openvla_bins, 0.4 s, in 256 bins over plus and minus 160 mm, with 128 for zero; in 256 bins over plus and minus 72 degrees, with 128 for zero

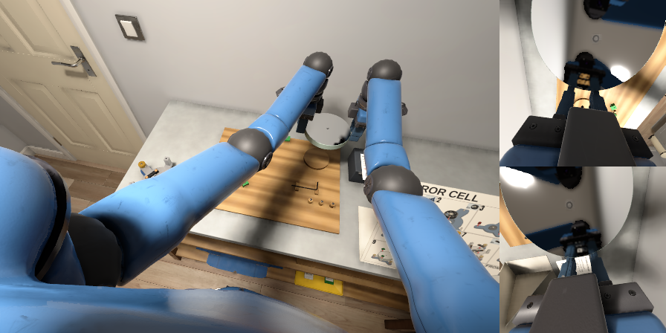R 351 -111 798, 2 56 83, 21 -81 54, 30. L 178 -142 820, -2 55 83, -21 81 -55, 30. Base. Camera 787, 0 -55 -83

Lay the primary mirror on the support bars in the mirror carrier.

128 111 103 128 128 128 81 128 111 103 128 128 128 82 128 128 128
